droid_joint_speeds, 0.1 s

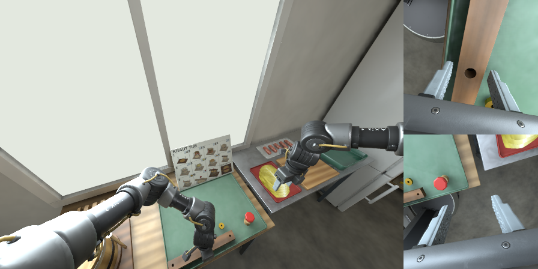R joints 105 41 -124 107 -64 3 -50, 499 -320 311, 1 -1 -100, 40 -92 1, 63. L joints 58 -3 -121 88 -60 -31 118, 302 15 34, 0 0 -100, 89 45 0, 55. Torso joints 934. Base. Camera 136 8 862, 78 7 -62, 9 -100 0

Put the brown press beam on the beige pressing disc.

[0.00, 0.00, 0.00, 0.00, 0.00, 0.00, 0.00, 0.43, -0.02, 0.00, -0.02, -0.03, 0.03, -0.01, -0.05, 0.87, 0.000, 0.000, 0.000, 0.00]
